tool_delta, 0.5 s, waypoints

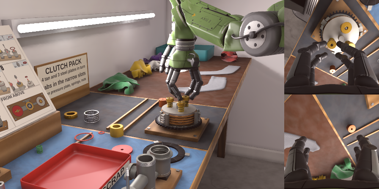R 145 250 1173, 0 100 0, -81 0 -59, 126, tips 18 -74 147, 18 74 146, -18 74 146, -18 -74 147. L 133 288 925, 0 100 0, -97 0 -24, 24, tips 18 20 147, 18 -20 147, -18 -18 147, -18 19 147. Base. Camera 391, 0 29 96, 100 1 0

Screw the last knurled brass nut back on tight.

R500500500t500500500i500500500m500499501r500500500 L501506500500500460479t500483493i500524490m500523491r500478491
